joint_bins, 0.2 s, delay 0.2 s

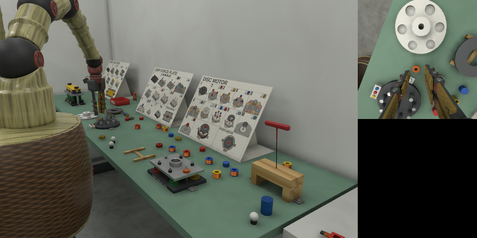R joints -65 46 24 61 0 48 117, 345 662 55, 0 0 -100, 79 61 0, 35. Torso joints 260. Base. Camera 98 -934 449, 40 87 -28, 91 -42 -1

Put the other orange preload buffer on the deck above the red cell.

128 128 128 128 128 128 128 68 128 128 128 128
